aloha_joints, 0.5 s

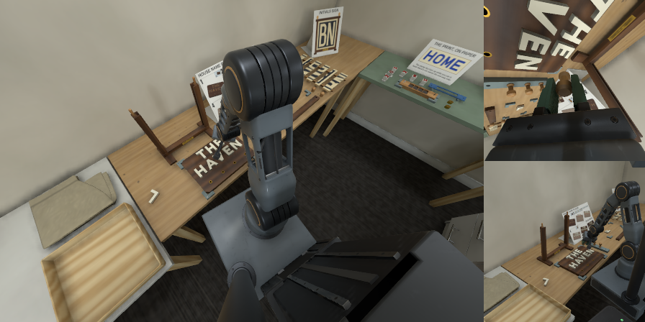R joints 5 16 139 0 -8 -149, 456 -36 896, 55 -5 -84, 51 81 28, 24. Torso joints 486. Base. Head -31 60. Camera -3 132 1497, 43 -26 -87, -52 -86 0
[0.091, 0.271, 2.432, 0.007, -0.143, -2.605, 0.26, 0.486, 0.000, 0.000, 0.000, -0.544, 1.048]

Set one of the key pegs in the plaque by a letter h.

[-0.179, 0.234, 2.522, 0.041, -0.018, -2.804, 0.00, 0.486, 0.000, 0.000, 0.000, -0.544, 1.048]
